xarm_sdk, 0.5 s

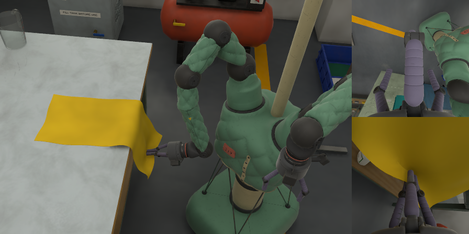R 413 -287 636, 67 -69 -28, 20 -20 96, 5. L 369 302 1046, 0 0 -100, 0 -100 0, 102. Camera 1048 569 2027, -46 -50 -73, -77 64 4
right.set_servo_cartesian([412.8, -286.8, 636.1, 106.6, 0.2, 44.3])
right.set_gripper_position(39)
left.set_servo_cartesian([369.4, 302.4, 1045.9, 179.9, 0.0, 0.2])
left.set_gripper_position(850)

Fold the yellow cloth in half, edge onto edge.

right.set_servo_cartesian([406.1, -280.2, 665.3, 121.6, 0.1, 44.5])
right.set_gripper_position(57)
left.set_servo_cartesian([369.1, 302.4, 1045.9, 179.9, 0.0, 0.2])
